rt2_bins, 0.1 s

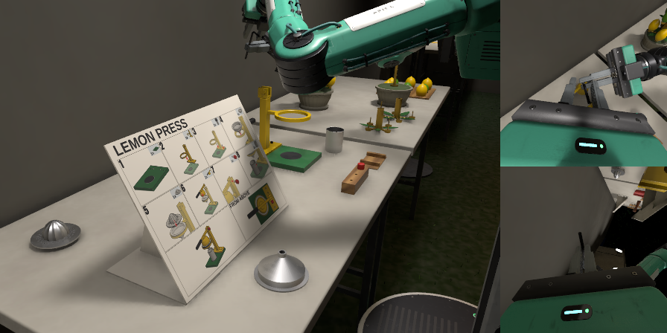R 708 13 338, 47 88 -1, -81 42 -41, 5. L 693 29 377, 57 -50 -65, -76 -63 -17, 30. Base. Camera 158 1221 500, 38 -84 -39, -91 -41 0

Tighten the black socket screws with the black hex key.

0 128 128 128 128 128 128 254 129 127 127 128 128 128 186 128 128 128
